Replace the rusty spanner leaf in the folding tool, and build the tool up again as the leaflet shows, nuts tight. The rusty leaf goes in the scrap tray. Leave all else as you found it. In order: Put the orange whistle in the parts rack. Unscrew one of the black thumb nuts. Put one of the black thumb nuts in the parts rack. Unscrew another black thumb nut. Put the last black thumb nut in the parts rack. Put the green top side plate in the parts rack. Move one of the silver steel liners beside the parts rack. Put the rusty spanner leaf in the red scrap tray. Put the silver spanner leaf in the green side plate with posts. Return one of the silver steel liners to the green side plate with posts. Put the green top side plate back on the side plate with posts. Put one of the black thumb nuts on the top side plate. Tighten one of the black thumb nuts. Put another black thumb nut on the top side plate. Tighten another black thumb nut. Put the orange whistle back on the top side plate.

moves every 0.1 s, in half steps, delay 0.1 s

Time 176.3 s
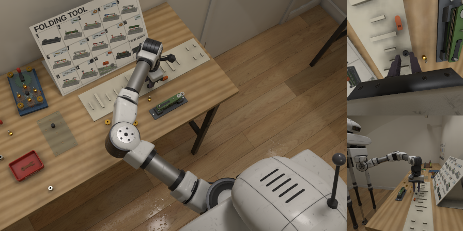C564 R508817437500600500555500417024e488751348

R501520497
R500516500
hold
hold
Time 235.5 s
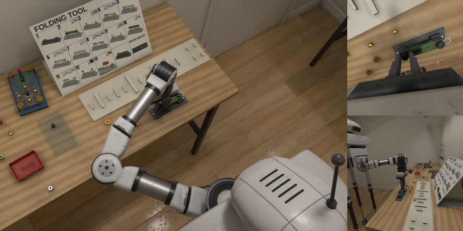C564 R518810409500600500585500552022e478764329

R500500500502388499500
R500500500500388500500
R500500500500388500500
R500500500500390500500
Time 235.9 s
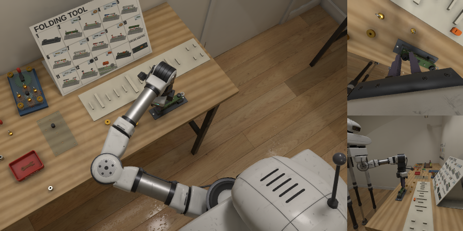C564 R518810408500600500519500598022e478762329

R499500498500390500500
R500500500500388500500
R500500500500388500500e502490499
R500500500500388500500
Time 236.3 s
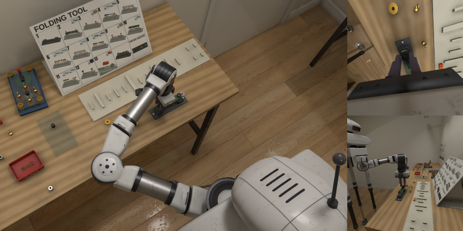C564 R519810408499600500432500573022e478758328

R500500500502388499500
R500498500502390499500
R500498500500390500500e503484501
R500500500500388500500
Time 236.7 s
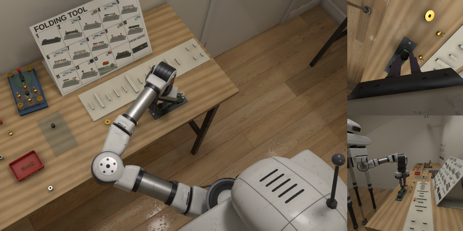C564 R519810408500600500400500509022e478756328

R500502500500388500500
R500500500500388500500
R501498502500390500500
R501500502500390500500e503486501
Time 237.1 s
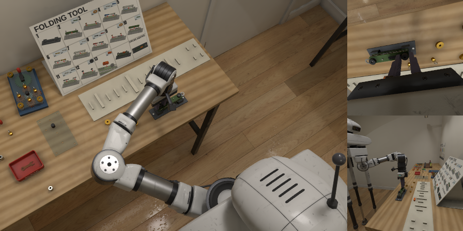C564 R519810409500600500426500432022e479751327

R498500501500388500500
R500500500500388500500
R502500499500388500500
R502500499500390500500
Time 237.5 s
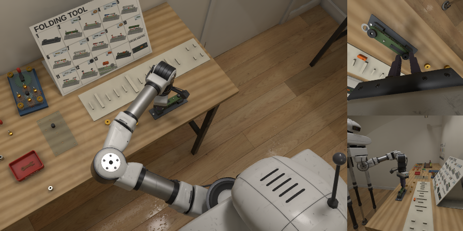C564 R519810409500600500511500401022e480746327

R500500500500396500500
R500498500500434500500
hold
hold
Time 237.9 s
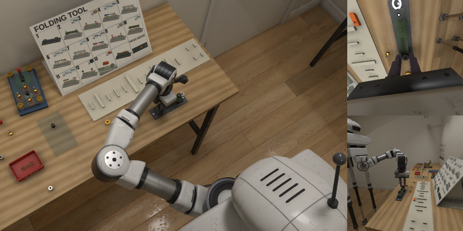C564 R519810409500600500565500424022e481742327

R500500500500500500478
hold
hold
hold
hold
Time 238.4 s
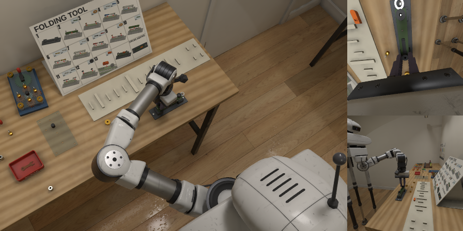C564 R519810409500600500566500425016e481742327

hold
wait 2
R500500500500546500500
R500500500500594500500
R500500500500610500500e492532501
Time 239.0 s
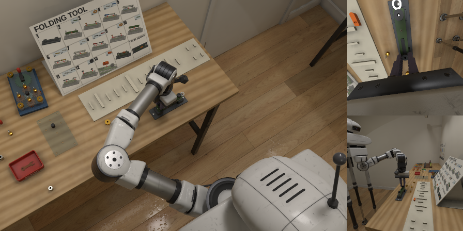C564 R519810409500600500546500411015e481744327

R500500500500610500500
R500502500500612500500
R500502500500612500500
R499502503500612500500
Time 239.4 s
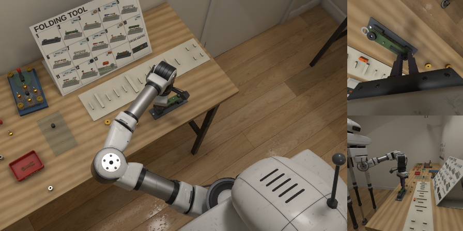C564 R520810409500600499475499403015e480749327

R499502503500612500500
R499502503500610500500
R501502502502610499500
R501502502502612499500
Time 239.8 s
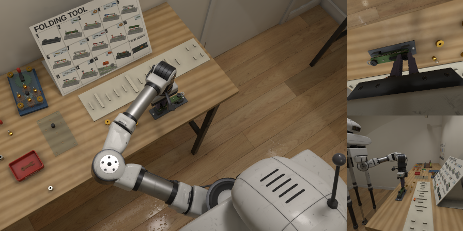C564 R520810408500600499412500453015e479753328

R501502504502612499500e498524505
R501502504500612500500
R501502504501612502500
R501502504502612499500
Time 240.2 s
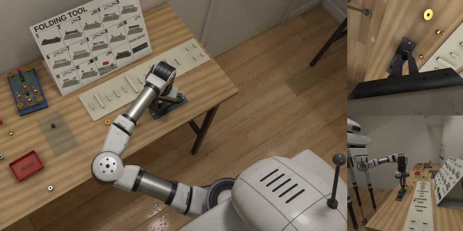C564 R519810408500600499406500534015e478757328

R501502504502612499500
R501502504502612499500
R503504503500610500500
R503502501500610500500e500520504
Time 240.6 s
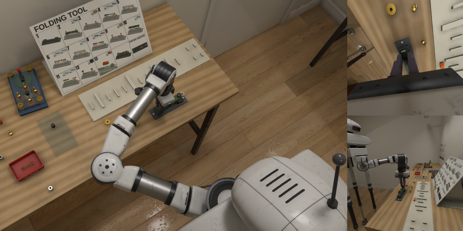C564 R518810408500600500462500593015e478760328

R503502501500612500500
R501502502500612500500
R503502501500612500500
R503502501500612500500
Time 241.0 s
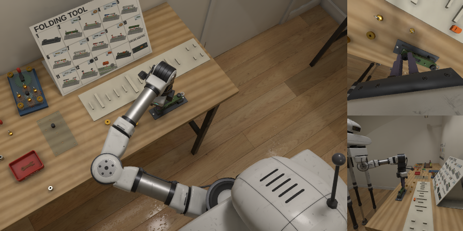C564 R518810408500600501543500590015e478764329

R501502502498612501500
R501502502498612501500
R500502500500604500515
R500502500500564500507
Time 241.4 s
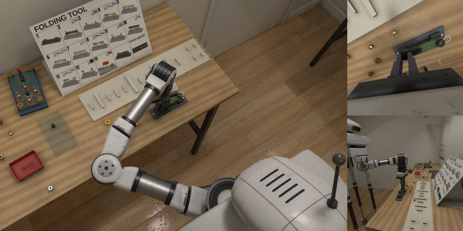C564 R518810409500600500596500529015e478765330

R500502500500524500500
hold
hold
hold
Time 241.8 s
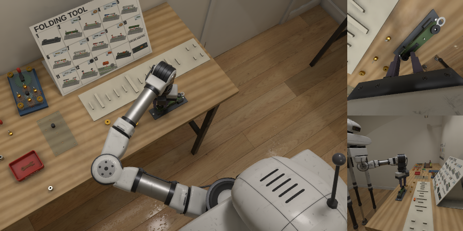C564 R518811409501600500600499499028e478766329

R500500500500492500500
R500500500500452500500
R500500500500412500500e499498498
R500500500500392500500
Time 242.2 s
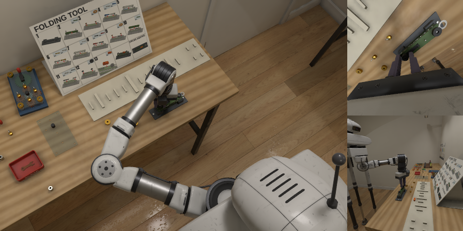C564 R518811409501600500599499514022e478766329

R502500499500388500500
R500500500500388500500
R500500500500390500500
R500500500500390500500
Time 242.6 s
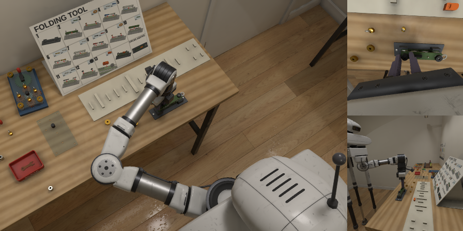C564 R518811409500600501557499582022e478764329

R502500499500388500500e499496498
R502500499499388498500
R500500500499390498500
R498500501500388500500
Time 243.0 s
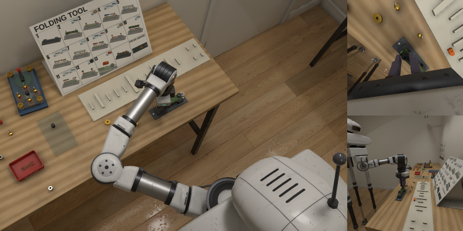C564 R519811408500600500478500597022e478762329

R498500501501388502500
R500500500500390500500
R502500499500390500500
R500500500500388500500
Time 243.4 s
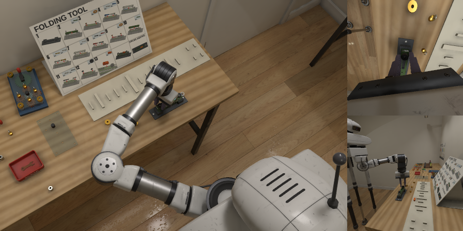C564 R519811408500600500413500549022e478758328

R500500500500388500500
R500500500500388500500e501488497
R500500500500388500500
R500500500500388500500
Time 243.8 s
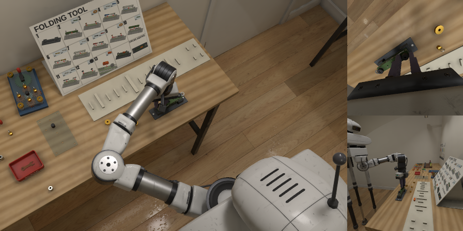C564 R520811408500600500405500468022e479755328

R498498501500390500500
R498498501500390500500
R500500500500388500500
R502500499500388500500e504482499
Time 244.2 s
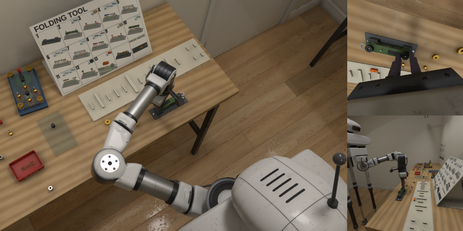C564 R519811409500600500460500408022e479750328

R502500499500388500500
R500500500500390500500
R500498500500396500500
R500498500500434500500
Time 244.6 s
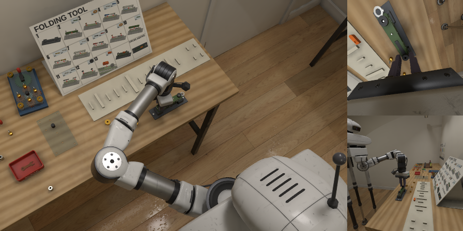C564 R519811409500600500541500409022e480745327

hold
hold
R500500500500500500478
hold
hold
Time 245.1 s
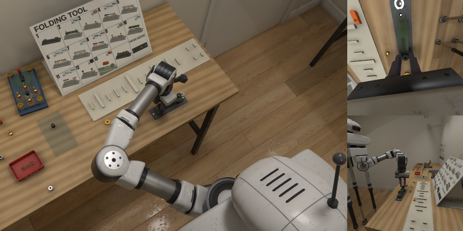C564 R519810409500600500566500425022e481743327

hold
hold
hold
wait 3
R498500501500546500500
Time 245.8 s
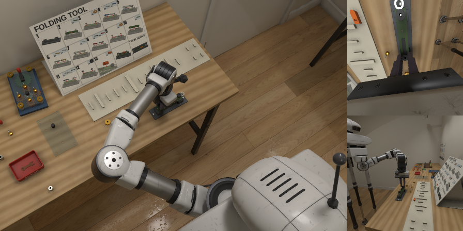C564 R519810409500600500566500425015e481743327

R497500499500594500500
R498500501500610500500e492530501
R498502501501610502500
R499502503501612502500
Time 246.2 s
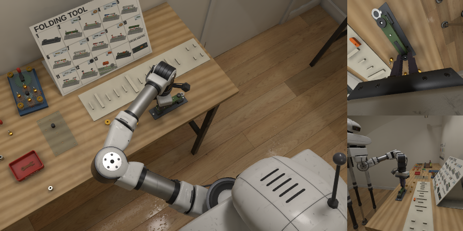C564 R519810409501600499507499400015e480748327

R499502503500612500500
R499502503502612499500
R499502503502612499500
R499502503502610499500e496524501
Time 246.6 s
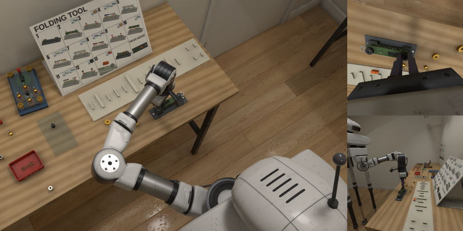C564 R520810408500600499438499421015e479751328

R501504502502610499500
R501502502503612501500
R501502502501612502500
R501502502500612500500
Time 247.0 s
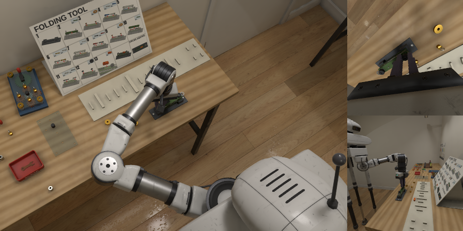C564 R519810408500600500400500493015e478756328

R501502504500612500500
R501502502500612500500e500520504
R501502502500612500500
R501502502500612500500
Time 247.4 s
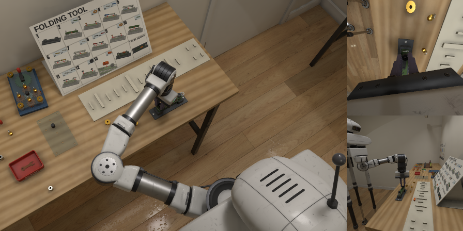C564 R519810408500600500428500569015e478759328

R501502502500612500500
R503502501500612500500
R503502501500610500500
R503502501500610500500
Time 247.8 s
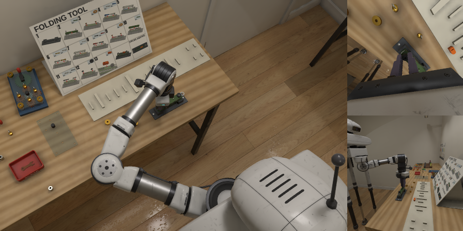C564 R518811408500600500503500600015e478762329

R503502501500612500500
R503500501498612501500
R502502499498612501500
R500502500500612500500
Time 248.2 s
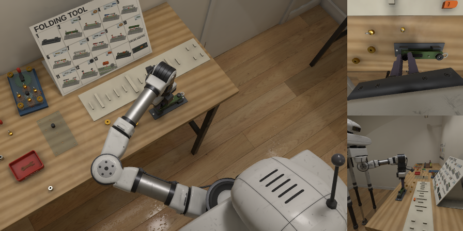C564 R518811409500600500576500565015e478764329

R500502500500604500514
R500502500500566500507
hold
hold
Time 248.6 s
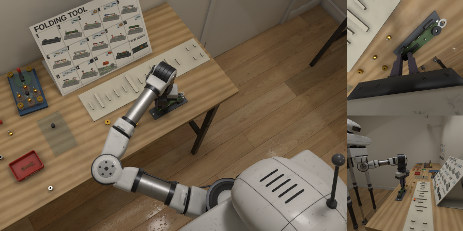C564 R518811409500600500600500501015e478766329

hold
hold
R500500500500492500500
R500500500500454500500e501502504
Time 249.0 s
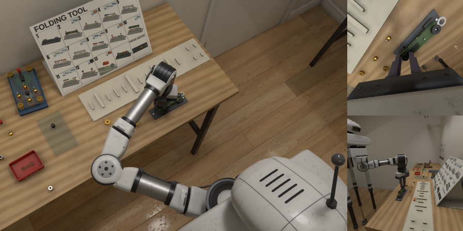C564 R518811409500600500600500500022e478766329

R502500499500412500500
R502500499500392500500
R500498500500390500500
R500498500500390500500
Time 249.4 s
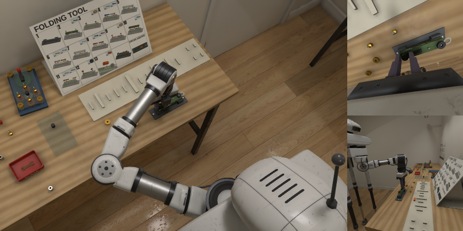C564 R518811409500600500585500552022e478765329

R500500500500388500500e499494498
R500500500500388500500
R500500500500388500500
R500500500500388500500
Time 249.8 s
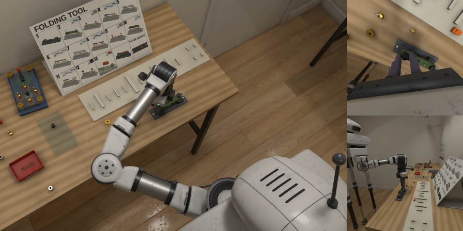C564 R519811408500600500509500600022e478762329

R502500499502390499500
R500500500502390499500
R500500500500388500500e499494496
R500500500500388500500
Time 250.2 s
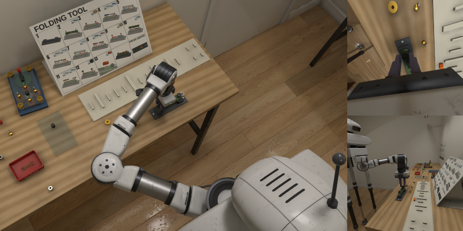C564 R519811408500600500440499580022e478760328

R501500502500388500500
R501500502500388500500
R500500500500390500500
R500500500500390500500
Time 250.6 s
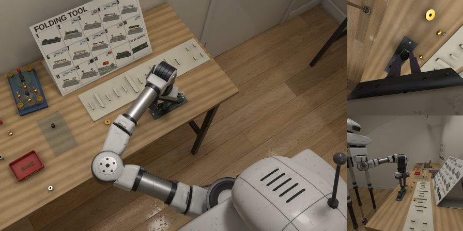C564 R520811408499600500400500509022e478757329

R500500500500388500500
R500500500500388500500
R500500500500388500500
R497500499500390500500
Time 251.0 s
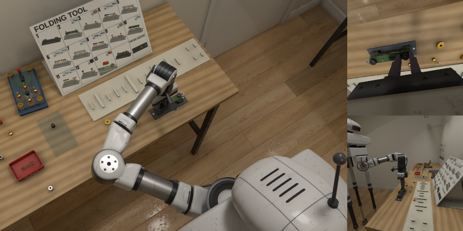C564 R520811409500600499434500425022e479752328

R498500501500390500500e503484497
R500500500500388500500
R500500500500388500500
R502500499500388500500
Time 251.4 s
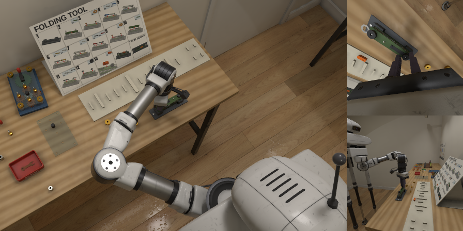C564 R519811409500600500511500401022e480747327

R502500499500396500500
R500500500500436500500e504488500
R500500500500478500500
hold
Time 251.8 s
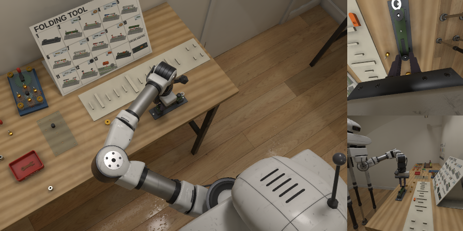C564 R519811409500600500565500424022e481744327

R500500500500500500478
hold
hold
hold
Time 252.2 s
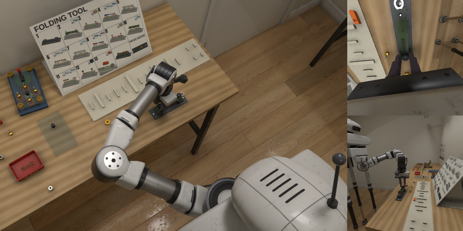C564 R519811409500600500566500425017e481744327

hold
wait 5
R500500500500540500500
R500498500500582500500
R500498500500596500500
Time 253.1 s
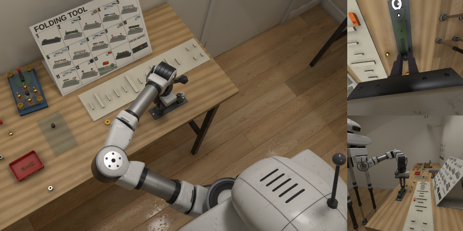C564 R519811409500600500556500417015e481745327

R498498501500598500500
R498498501500598500500e494524500
R498498501502598499500
R499498503502598499500
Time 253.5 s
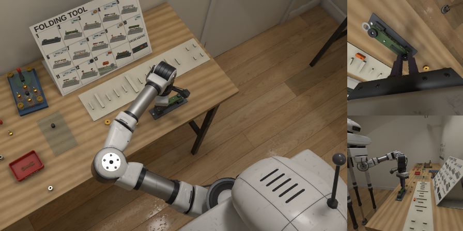C564 R520811409500600499487499401015e480749328

R499498503503598501500
R499500503503596501500
R499500503502590499500
R499500503502558499500
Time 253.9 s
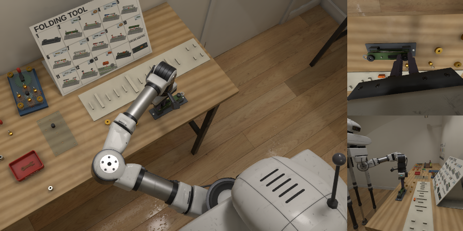C564 R520811408500600499424499435015e479753328

hold
hold
hold
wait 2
R500500504503546501500
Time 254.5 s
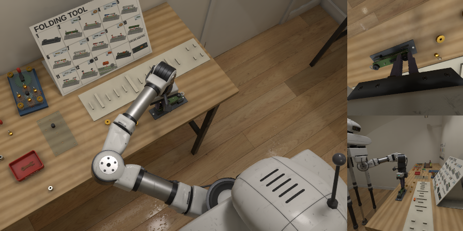C564 R520811408500600499410500457015e479754328

R500502504502592499500e497524503
R500502504502610499500
R501502502503612501500
R501502502501612502500
